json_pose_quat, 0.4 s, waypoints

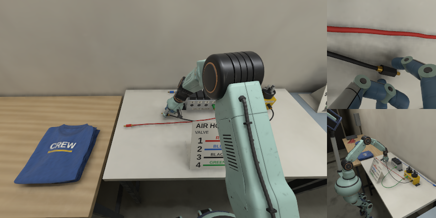R 584 40 16, 17 29 -94, 47 82 34, 39, tips 0 29 102, 23 13 146, -23 13 146. Base. Camera 49 193 670, 66 -15 -74, -22 -98 0
{"arm": {"position": [0.584, 0.040, 0.016], "rotation": [0.046, 0.254, 0.952, 0.166], "gripper": 0.039, "thumb": [0.000, 0.029, 0.102], "index": [0.023, 0.013, 0.146], "middle": [-0.023, 0.013, 0.146]}, "base": [0.000, 0.000, 0.000]}

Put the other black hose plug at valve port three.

{"arm": {"position": [0.584, 0.040, 0.013], "rotation": [0.047, 0.255, 0.952, 0.165], "gripper": 0.037, "index": [0.019, 0.011, 0.146], "middle": [-0.019, 0.011, 0.146]}}
